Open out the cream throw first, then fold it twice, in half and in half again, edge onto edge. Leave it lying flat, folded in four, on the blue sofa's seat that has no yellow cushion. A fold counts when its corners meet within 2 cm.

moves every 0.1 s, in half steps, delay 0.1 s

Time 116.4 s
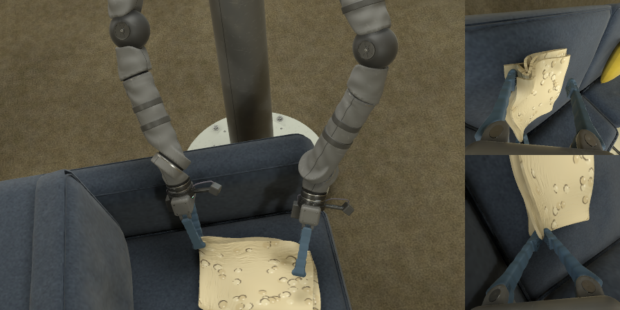C554 R443908475518589458499457410003e412793560 L508907458479578442492439421112e554784525

L500508500
L500510500
L500510500
hold
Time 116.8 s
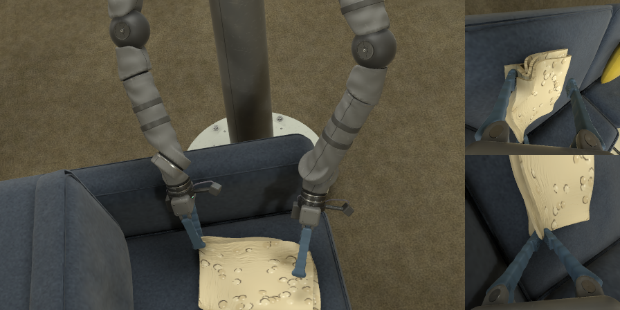C554 R443908475518589458499457410003e412793560 L508908458479579442492439421112e554785526

L503504504
L504502509
L507502513
L508502515
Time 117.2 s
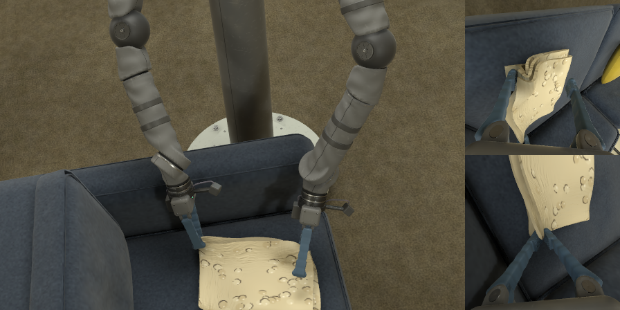C554 R443908475518589458499457410003e412793560 L509908459479579442492439421111e554785526

L508502515
L507500517
L507500517
L509500518
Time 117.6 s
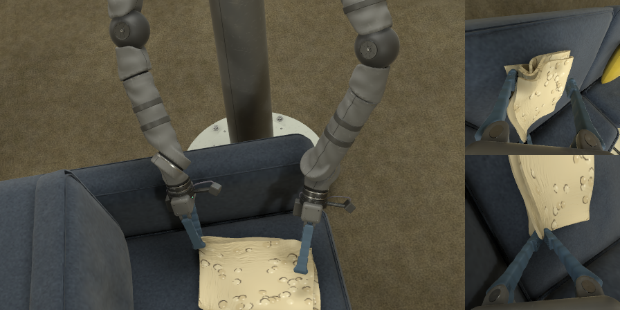C554 R443908475518589458499457409003e412793560 L510908461479578442492439421111e556785527

L510500516
hold
hold
L501500503
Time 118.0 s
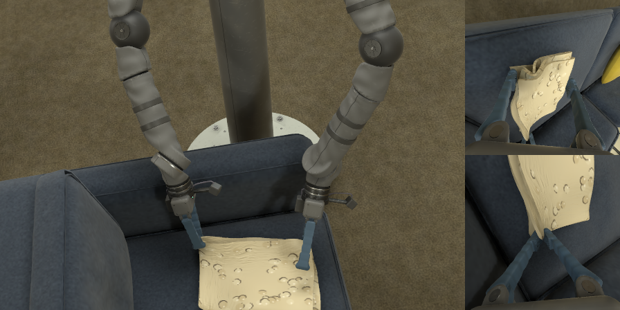C554 R443908475518589458499457409003e412793560 L511908463479578442492439421112e558785527

hold
hold
L496498500499514497500
L489496499498526495500
L487496495499534493500
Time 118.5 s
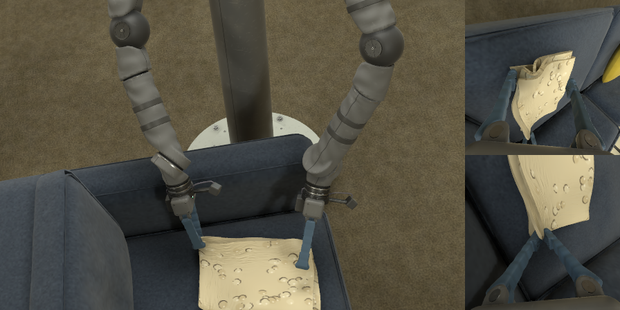C554 R443908475518589458499457410003e412793560 L510908464477578442489439421112e558785527

L487494491499534493500
L489494487499528493500
L490494484498520495500e489490486
L494492486499512497500e489486483
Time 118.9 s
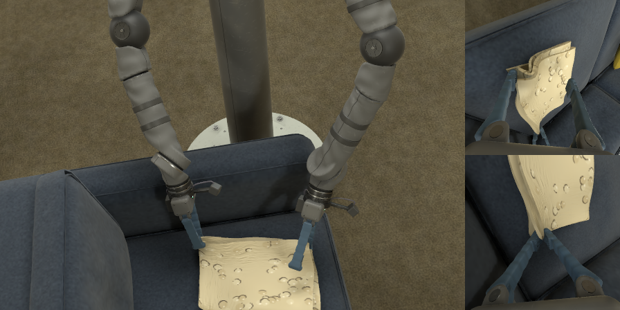C554 R443908475518589458499457410003e412793560 L509907462471579446474439425112e558784526

L497488489
L497484494
L497482496
L503488504500494500500
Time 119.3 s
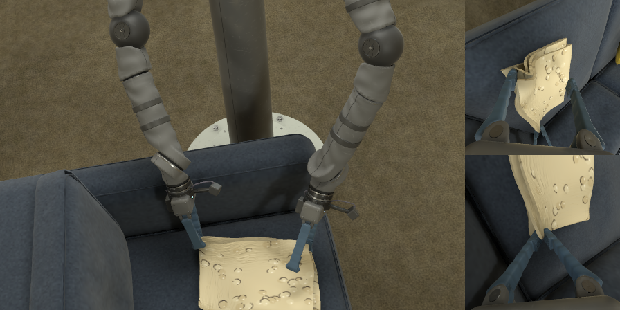C554 R443908475518589458499457409003e412793560 L508905461469579447470439426112e557781523

L508492511501490503500
L511498522501486503500
L515498523501484503500
L514500525501484503500
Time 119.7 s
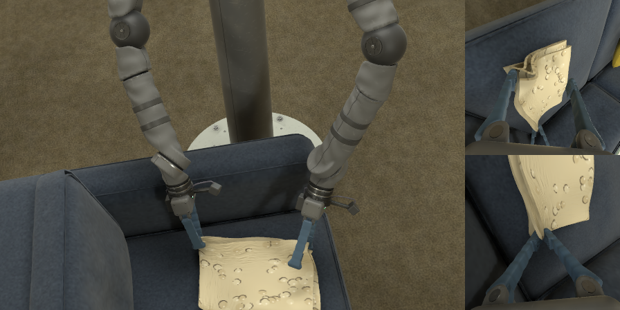C554 R443908475518589458499457410003e412793560 L509904463471579446475439425112e558779523

L514500525501484503500
L515502528501482503500
L517502529500482504500
L516500531502482505500
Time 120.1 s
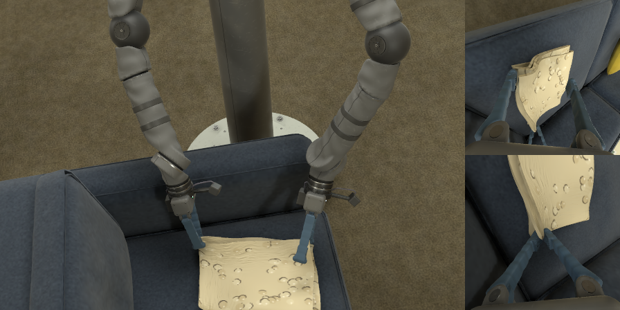C554 R443908475518589458499458409003e412793560 L511904467476579443484439422112e561779524

L517500529500482504500
hold
L505500512
L503500504
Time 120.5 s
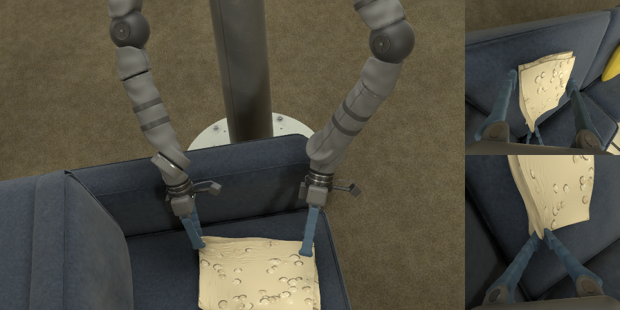C554 R443908475518589458499457410003e412793560 L513904471478578442491439421112e563779525

hold
hold
hold
hold
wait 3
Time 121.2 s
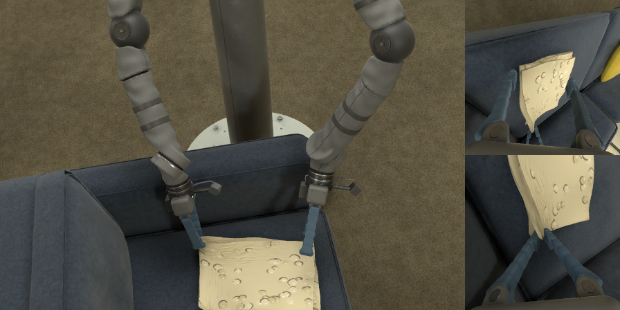C554 R443908475518589458499458409003e412793560 L514904471479578442491439421112e563780525

R497504501496502498512 L524500510497502505492
R497504501496502498527 L549500519494504511484
L573502529490506515500
R497504501496500498540 L578500531489508517484
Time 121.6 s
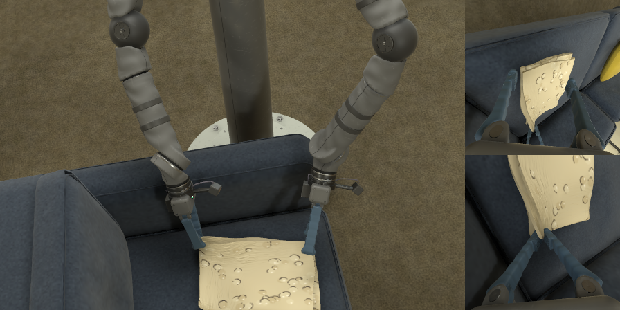C554 R443908475518589458499458409003e412793560 L516904472477577441492438422105e566780527

R498502499496500498525 L580500532489508517500
R498502499496500498517 L581500531487508516492
R496498503e476498499 L578508531487508516500
R495492506496500498503 L575518534486508518487
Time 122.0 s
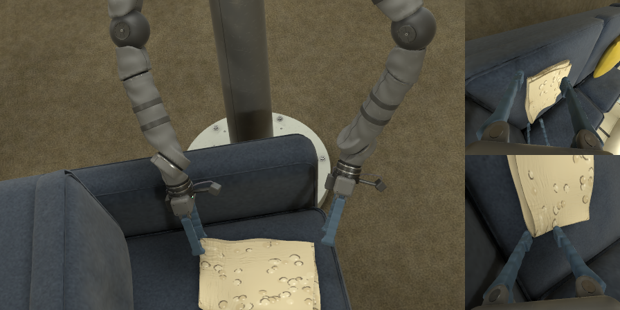C554 R443908475518589458499458409058e412793560 L529905476468571438495433426081e577782537

R492478516 L564534533487508516500
R491462527498500499507 L550548535487508516500
R486446536 L534554531488508514500
R483434541498502499506 L520552526490508511500
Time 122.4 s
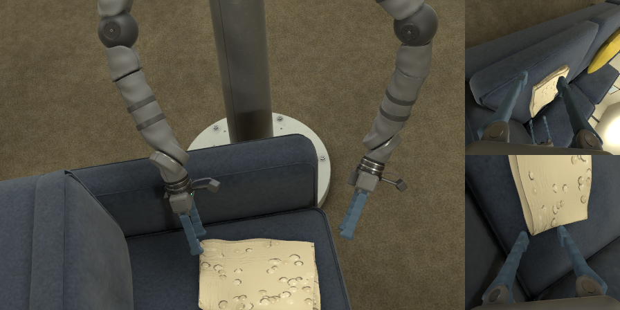C554 R443906477519589458499457409068e403792560 L540909481460564434498427431068e578787544

R481422546 L509542518494506508500
R478412547496502498508 L503532513495506504500
R477398544e385470531 L500524504
R476390551498500499509 L499516502
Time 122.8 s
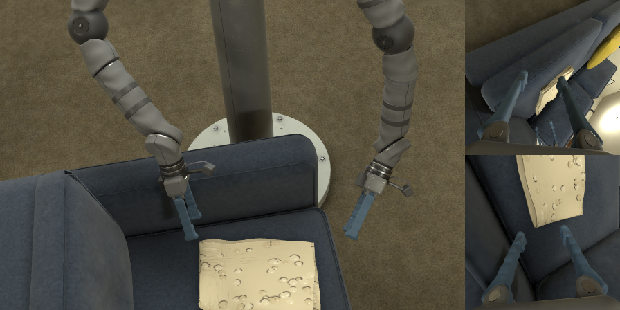C554 R440895483518589458499458409082e384790564 L542916485454558433499424434068e567797549

R473384556503500499500 L499510502500500500500
R474380563504500500510
R471376568
R471384573509498500500
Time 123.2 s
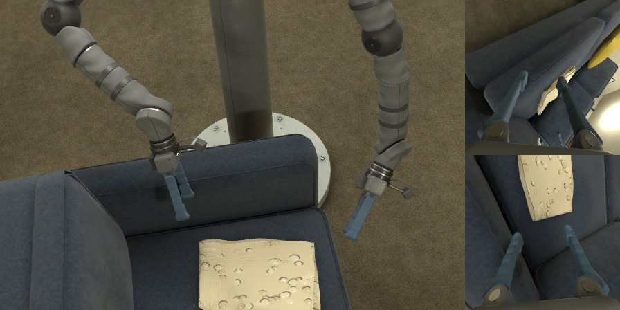C554 R437877488519588456498456410096e369784567 L542918485453558433499424435068e562801552

R477414562 L500498500
R489442521
hold
R499492502 L500500500
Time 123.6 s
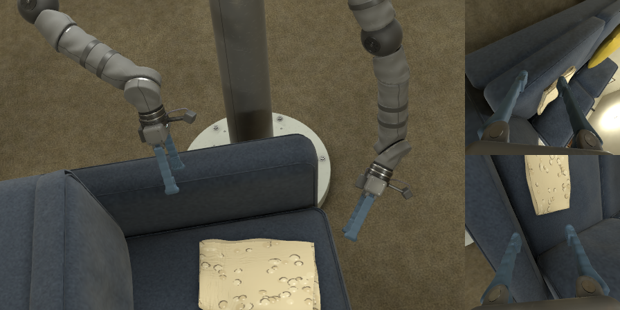C554 R433862497519589459498459409099e357777571 L542918485453558433499424435068e563801552

R500498500502500501500
L500500500
hold
R500500500
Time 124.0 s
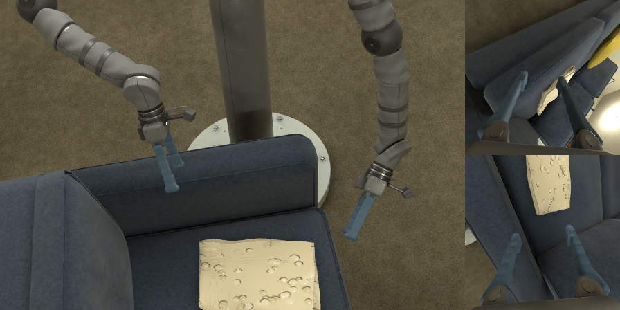C554 R433861497519590460499459409099e357777571 L542918485453558433499424435068e562801552

L502496501500500500510
L510480507
L518458514503500499500
L523438521504500500519e610416467
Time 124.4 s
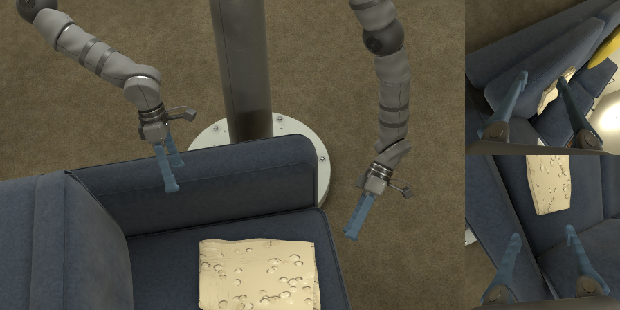C554 R433861497519590460499459409099e357777571 L543917485453558433499424435068e568797550

L526418527506500501500e622398473
L531402532506500501509e622388482
L537392537507500499500
L539386538507500499510
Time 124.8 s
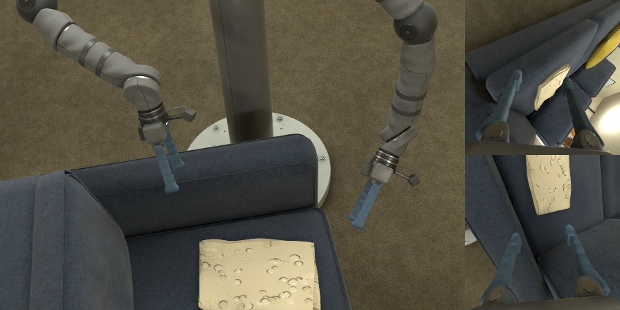C554 R433861497519590460499459409099e357777571 L547907489454560434499426433096e582786547

L539384538509500500500
L537388537
L528416528505502503500
hold
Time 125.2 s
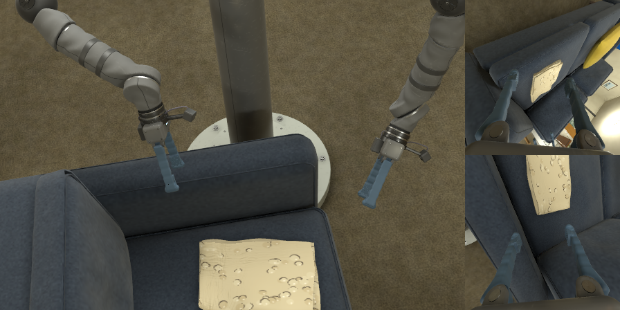C554 R433861497519590460499459409099e357777571 L553889495456563437499429430106e599767549

L505480507
hold
L502498501500500500500
hold
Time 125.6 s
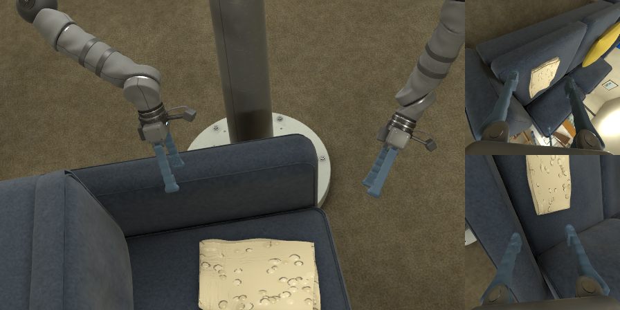C554 R433861497519590460499459409099e357777571 L555883497454564438499430429106e604761550

L500500500
hold
hold
hold
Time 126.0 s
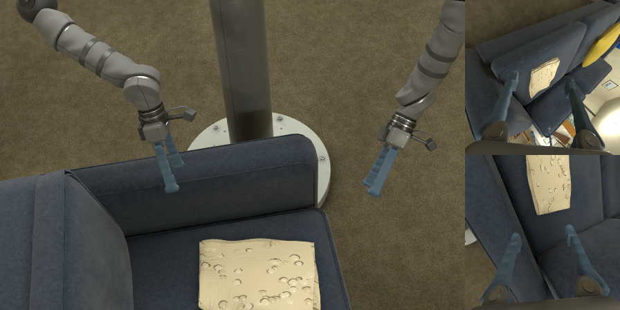C554 R433861497519590460499459409099e357777571 L555883497455564438499430429106e604761550

hold
hold
hold
hold
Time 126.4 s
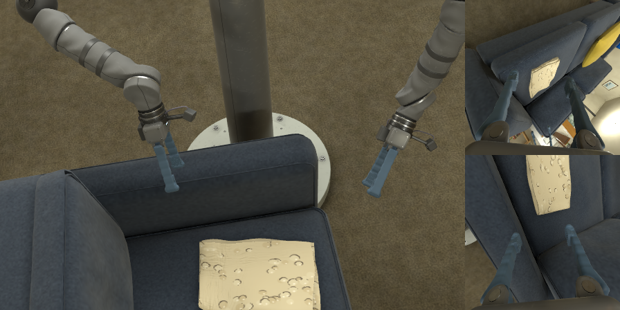C554 R433861497519590460499459409099e357777571 L555883497455564438499430429106e604761550

hold
hold
hold
hold
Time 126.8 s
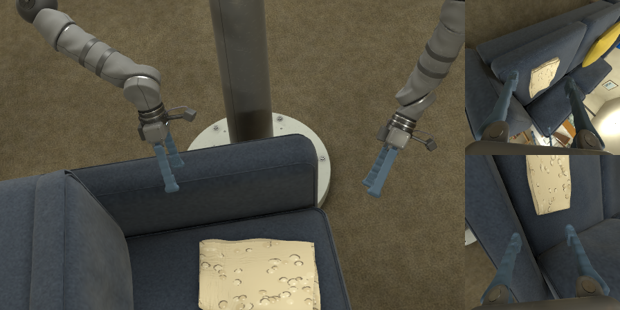C554 R433861497519590460499459409099e357777571 L555883497455564438499430429106e604761550

done
